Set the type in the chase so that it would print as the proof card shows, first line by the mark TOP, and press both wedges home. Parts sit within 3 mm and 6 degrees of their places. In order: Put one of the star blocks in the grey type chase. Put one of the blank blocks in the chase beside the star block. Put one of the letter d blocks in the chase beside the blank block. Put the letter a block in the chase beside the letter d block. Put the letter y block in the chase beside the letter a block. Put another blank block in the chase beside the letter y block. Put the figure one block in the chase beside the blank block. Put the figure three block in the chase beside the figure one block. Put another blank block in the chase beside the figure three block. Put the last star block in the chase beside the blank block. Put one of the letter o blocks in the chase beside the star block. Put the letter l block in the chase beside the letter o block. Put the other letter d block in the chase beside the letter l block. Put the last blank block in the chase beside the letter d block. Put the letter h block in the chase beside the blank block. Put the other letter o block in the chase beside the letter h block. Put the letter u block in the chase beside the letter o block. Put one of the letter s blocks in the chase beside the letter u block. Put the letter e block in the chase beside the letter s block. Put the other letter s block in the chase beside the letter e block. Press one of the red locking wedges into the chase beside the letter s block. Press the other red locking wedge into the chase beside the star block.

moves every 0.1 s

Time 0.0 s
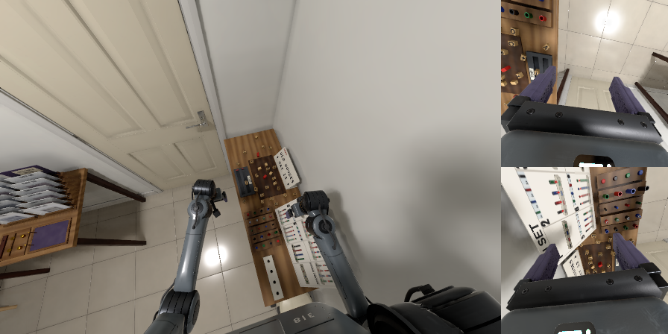C565 R553694283500600499404500473094e578647197 L456707296500600499404500471094e449649206 E485565

hold
R501503493 L499500494500499500500
R504508483 L498501486500498500500
R508517467 L496502469500496500500
R512524453 L494502453500494500500
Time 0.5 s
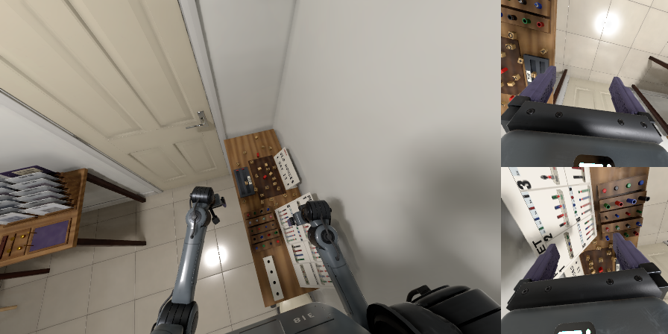C565 R555699273500600499404500473094e579644188 L455707287500600500406500467094e449651199 E485565

R513528446 L493502442500493500500
R513527450 L492502439500493500500
R510520462 L492502439500492500500
R506514474 L493503438499492500500
R503508486 L494504438499492500500
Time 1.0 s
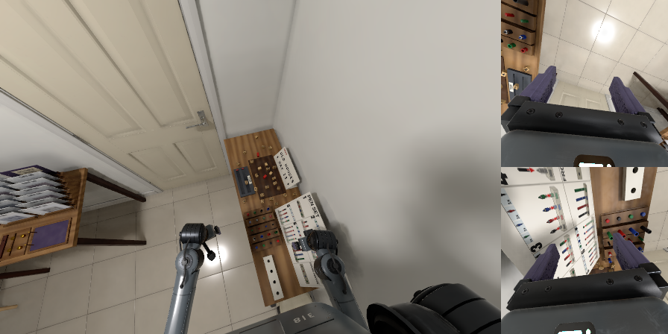C565 R561711252500600499404500473094e574631167 L451708253500600499411500454094e447649166 E485565

L493504438500492500500
R501500499 L491504437500492500500
L491504437500493500500
L491504437500492500500
L491504437499492500500
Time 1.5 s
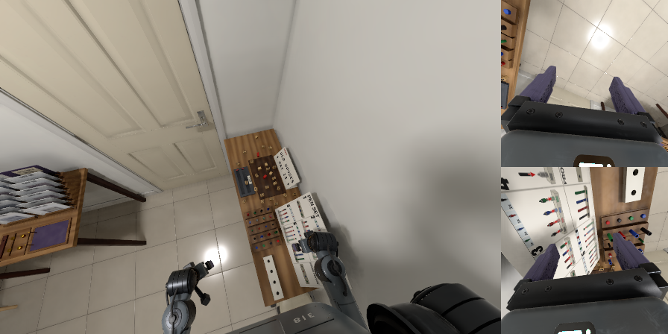C565 R561711251500600499404500473094e573630165 L447710219501600500419500441094e453632134 E485565

L492504442499493501500
L494504449500494501500
L495503462500495500500
L497502476500497500500e524483494
L497500489
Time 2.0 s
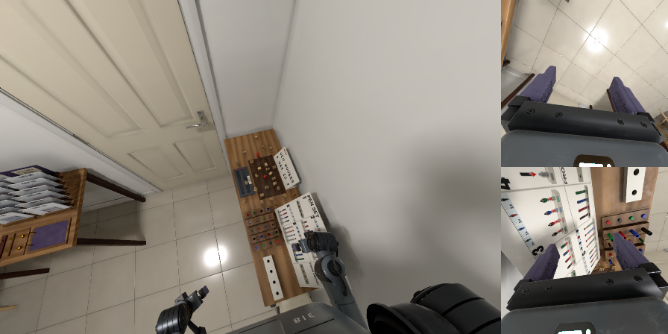C565 R561711251500600499404500473094e573630165 L444712197500600500425500434094e473615123 E485565

hold
hold
hold
hold
B500501498
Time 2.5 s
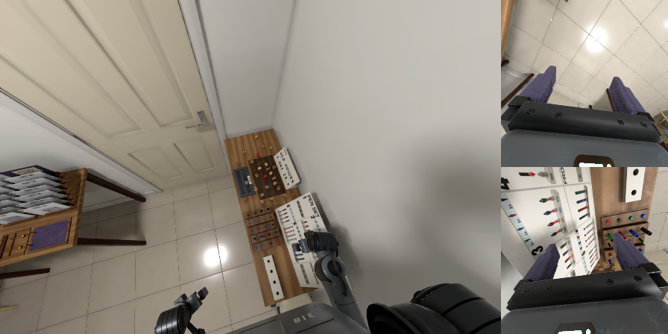C565 R561711251500600499404500473094e574630165 L444712197500600499425500434094e473615122 E485565

B501502493
B503504487
B504507480
B505510473
B506512466
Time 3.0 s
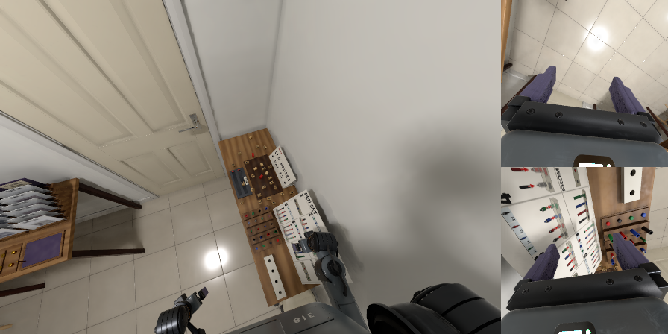C565 R561711251500600499403500474094e573630165 L443712198500600499424500435094e473615122 E485565

L500500500 B508513460
B509515454
B510517448
B511519443
B512521438
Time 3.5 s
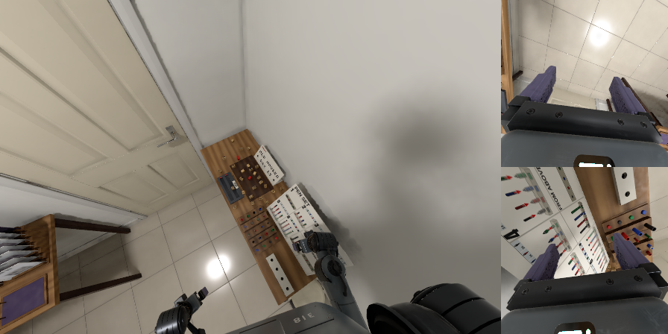C565 R559710254500600499403500477094e570629169 L440711204500600499422499437094e469614127 E485565

B513522434
B514523430
B514524427
B515525424
B516526421
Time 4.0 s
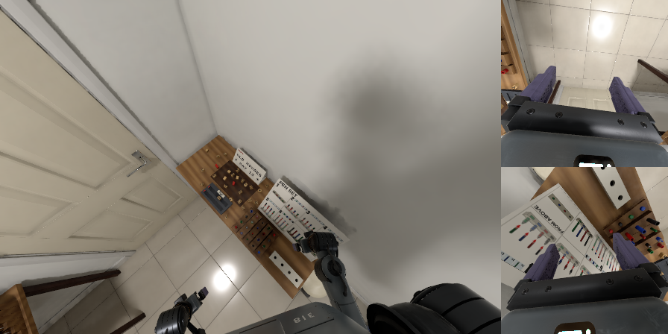C565 R560711249500600499403500477094e571630164 L441712199500600499422499437094e471615121 E485565

B517527419
B517527418
B516527417
B516527416
B517527416
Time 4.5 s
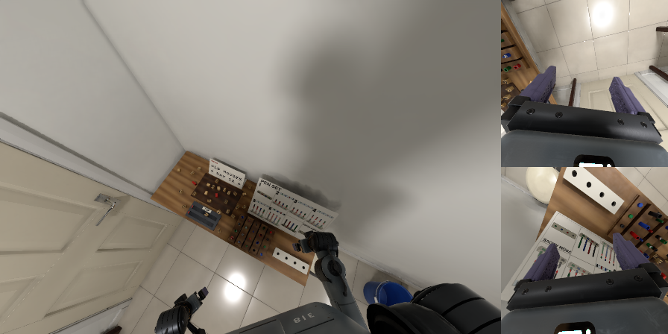C565 R564711255500600499403500477094e576630171 L445712205500600499422499437094e475615128 E485565

B517527418
B516527420
B516526421
B515525423
B515524427
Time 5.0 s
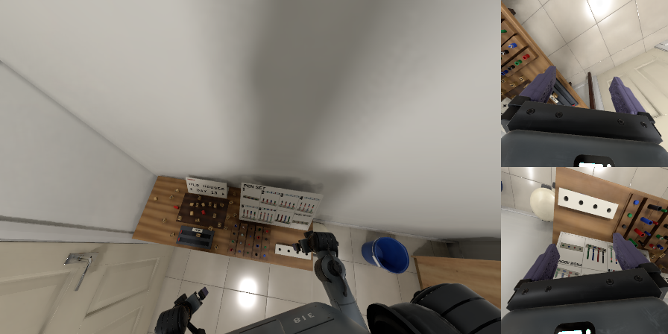C565 R567712250500600499403500478094e578631165 L448713201500600499422499437094e477616123 E485565

B514523431
B513522434
B512521438
B511519443
B510517449
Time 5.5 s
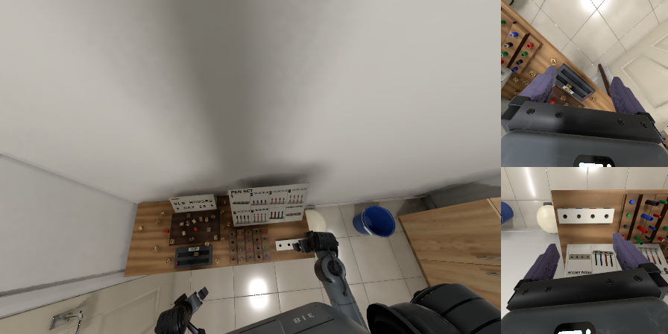C565 R562712251500600499403500476094e574631166 L444713200500600499423499436094e473616124 E485565

B508515455
B507513460
B506511466
B505509473
B504507480
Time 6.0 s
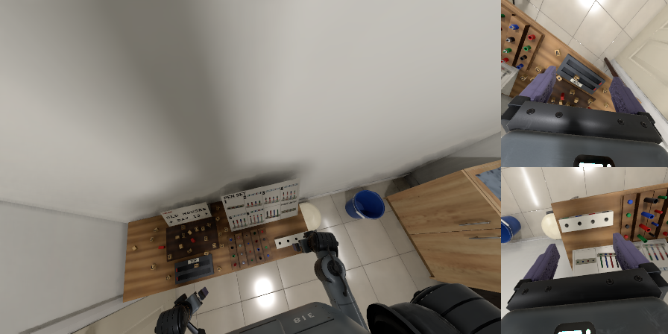C565 R562712252500600499403500476094e573631166 L443713200500600499423499436094e472616124 E485565

B503505486
B501503493
hold
hold
hold
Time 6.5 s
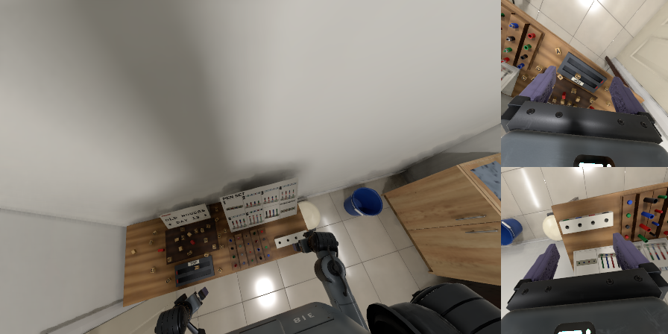C565 R568711253500600499403500474094e580630167 L451712200500600499424500435094e479615125 E485565

hold
hold
R500502500 L500502500
R500508500e500508500 L500508500e500508500
R500515500e501517500 L500515500e500516500
R500521500e500521500 L500522500e500522500
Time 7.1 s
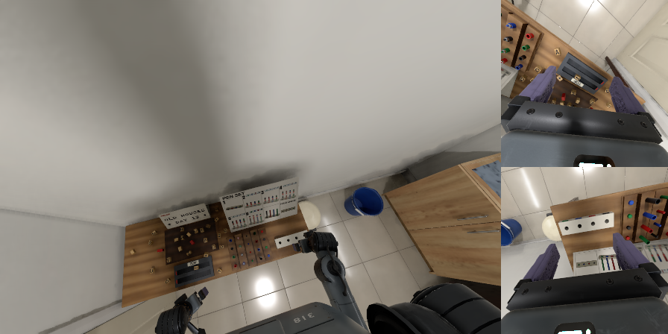C564 R560713254500600499404500473094e573631168 L443713200500600499425500434094e472616125 E485565

R500526500e497522501 L500526500e499523501
R500526500e497522501 L500525500e499523501
R500521500e500521500 L500521500e500521500
R500520500e501520500 L500520500e500521500
R500521500e500520500 L500521500e500521500
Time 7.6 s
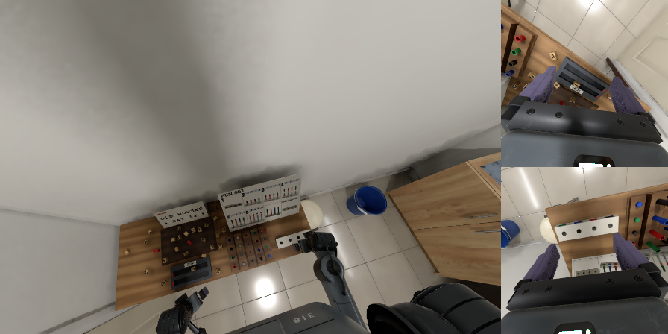C565 R566714252500600499403500474094e577632167 L448715199500600499425500434094e477617124 E485565

R500520500e500520500 L500520501e500520500
R500519500e500520500 L500519500e500520500
R500518500e501520500 L500518500e500519499
R500513500e504519499 L500513500e502517498
R500506500 L500506500e502510499
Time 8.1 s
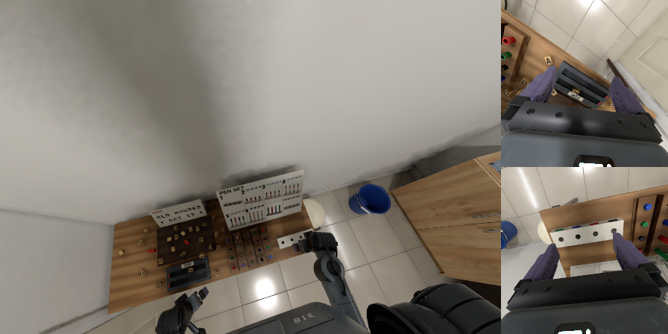C566 R562714247500600499404500474094e574632162 L445714194500600500425500434094e474617119 E485565

hold
hold
hold
hold
E501500
E515501
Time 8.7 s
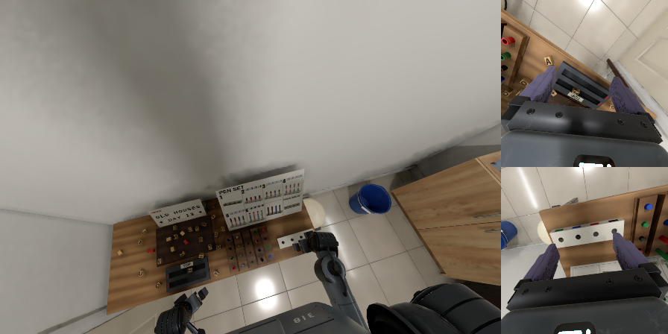C565 R565711251500600499403500474094e577630165 L447712198500600499424500435094e476615123 E485565

E542503
E576506
E607508
E627509
E632510
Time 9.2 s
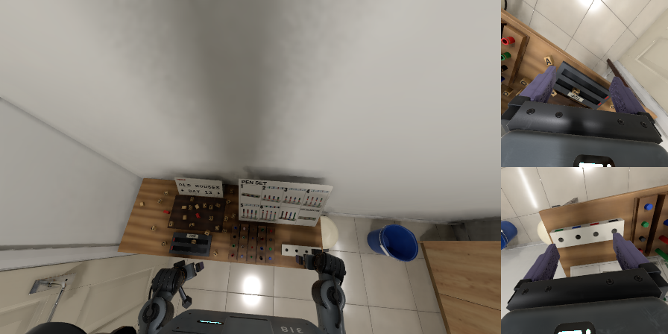C566 R563711235500600499400500508094e546631150 L435712224500600499407500463094e437615143 E508567

E622509
E597507
E562505
hold
hold
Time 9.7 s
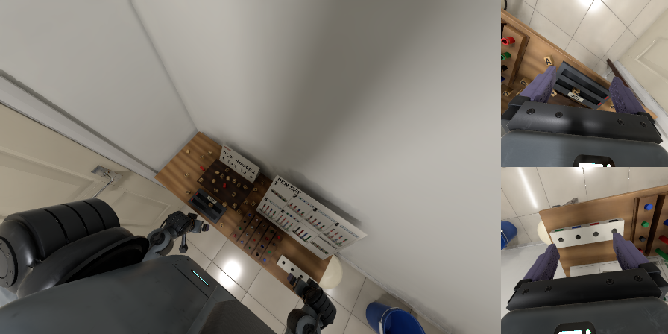C568 R552709199499600500420500560094e492629137 L438710259499600500402500519094e396614190 E536569

hold
hold
hold
hold
L506505506502505501460
L514510514505512501460
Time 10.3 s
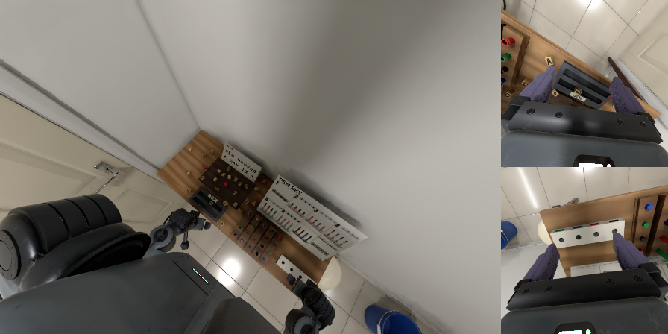C568 R552709198499600500422500562094e489629137 L441712262499600502404498527094e392615196 E537569

L524516524509520502460e464525561
L533522530512527502500e475533574
L538526534515531501460e489533573
L538526537515532500460
L536522533513529498473
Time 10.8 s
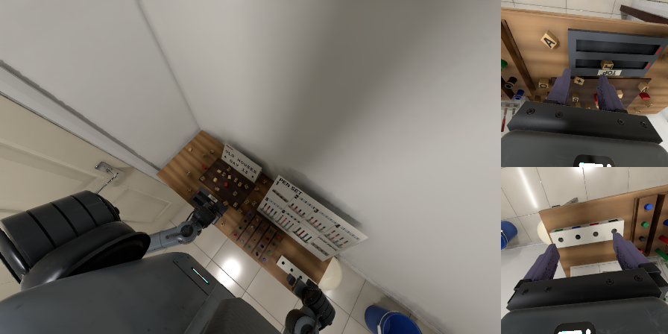C568 R552709198499600500422500562094e490629137 L459725279505596526431485570040e382630231 E537569

L532518528511524496500
L522512518508517497500
L514507511504510498500
L507503504502505498500
hold
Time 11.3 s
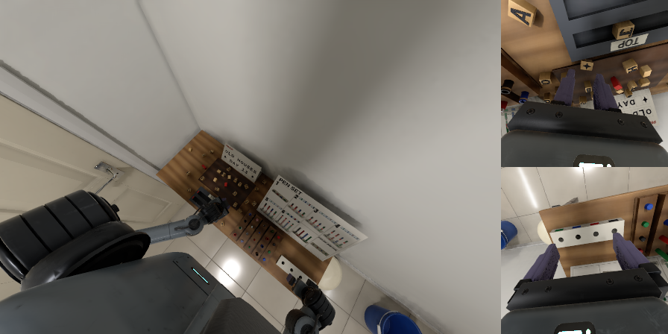C568 R552709198499600500422500562094e489629137 L468730287516593534448479583034e386635241 E537569

hold
hold
L499501502501501494500
L497504503502502488500
L498510504501501491500
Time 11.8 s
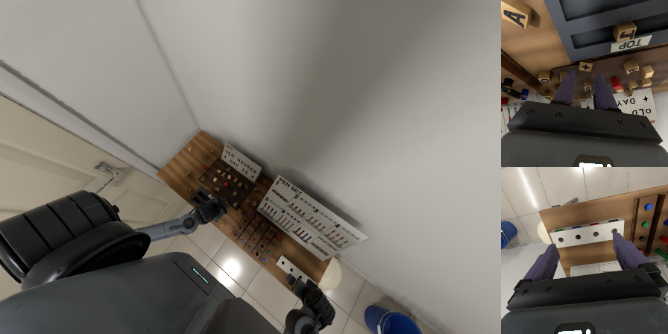C568 R551709198499600500422500562094e489629137 L467731288526590535447483583034e382632240 E537569

L503515506
L507514507
L504510505
L500506502
hold
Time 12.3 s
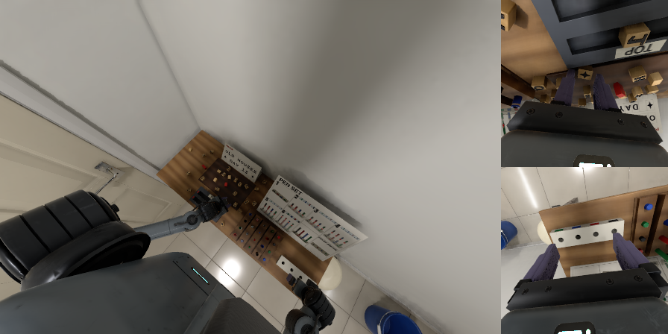C568 R552709198499600500422500562094e490629137 L469737290527590535447484583034e386635242 E537569

hold
L500499500500500500479
L500500500
hold
hold
hold
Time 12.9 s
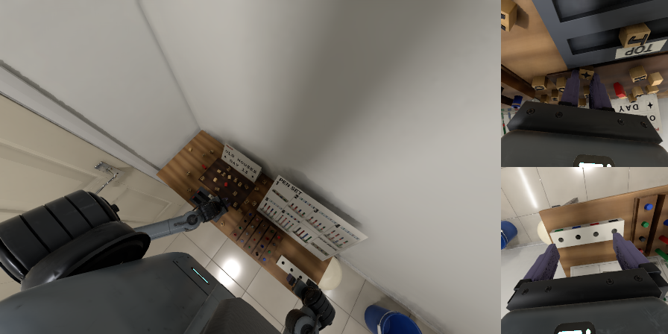C568 R552709198499600500422500562094e489629137 L469737290527590535447484583021e386635242 E537569

hold
L500500500501500500491
hold
L501501500500500500500
hold
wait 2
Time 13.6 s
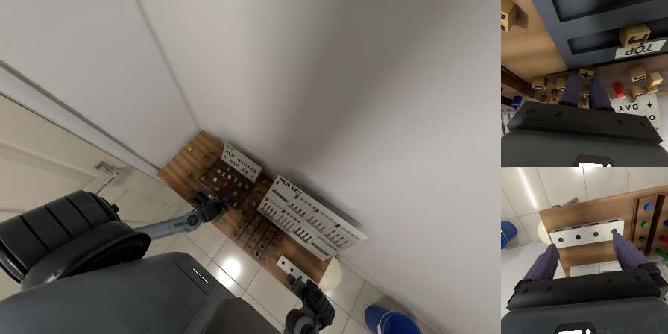C568 R551709198499600500422500562094e490629137 L469737290527590535447483583021e386635241 E537569

Le495498515
Le492497529
Le492496533
Le494496532
Le496495532
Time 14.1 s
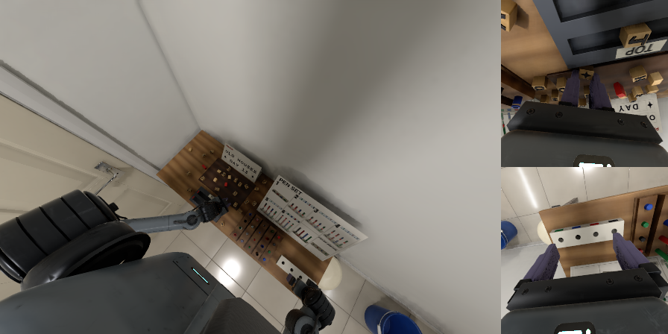C568 R551710198499600500422500562094e489629137 L469737290527590535447483583021e383634254 E537569

L500499500e497495530
L499489500500499500500e494493519
L498480499498495500500
L491479493494479502500
L484482488490462503500
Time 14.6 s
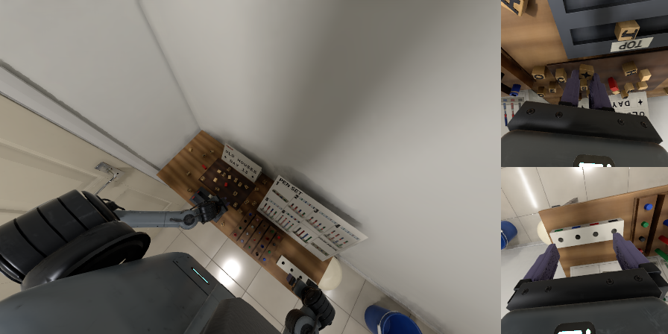C568 R551710198499600500422500562094e489629137 L467730289521591535436486575021e380631260 E537569

L481489482487454501500
L481496482486451499500
L482500483487450496500
L484501483488451494500
L484502483489450491500
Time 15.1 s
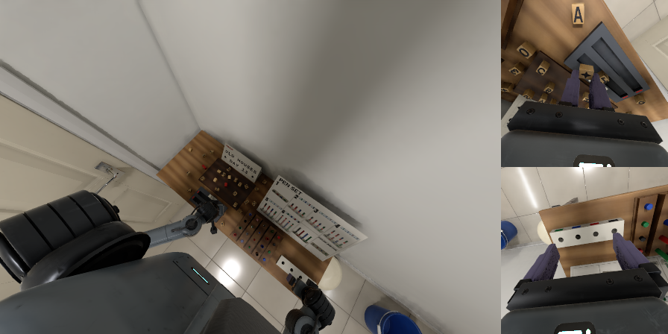C568 R552710198499600500422500562094e489629137 L458727280500598518400500496021e387633231 E537569

L484503484492450489500e541491424
L485506486494452489500e549488434
L487510489496457489500e551489450
L492514493498470492500e531495475
L496515497500485496500e506501497
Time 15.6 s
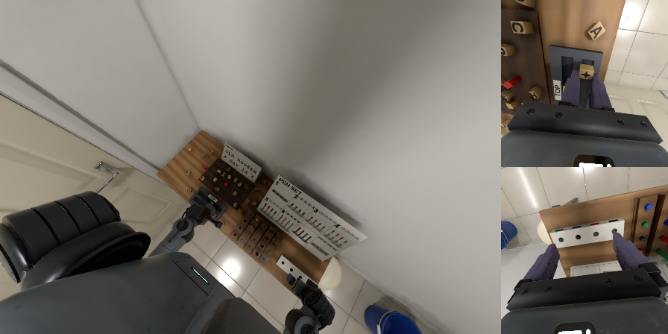C568 R552710198500600500422500562094e489629137 L451731274509599509436513425021e409629200 E537569

L498509501501495499500e497502504
hold
L501500500500500500500
hold
L500500501
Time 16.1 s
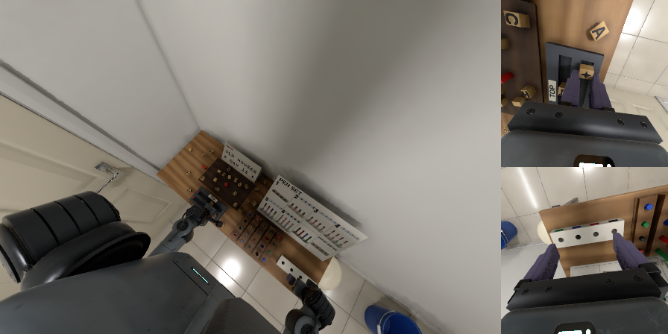C568 R551710198499600500422500562094e489629137 L450734274509599510440514422021e408629201 E537569

L501504501
L501507501
L501506500
L499504500
L499504500497500502500
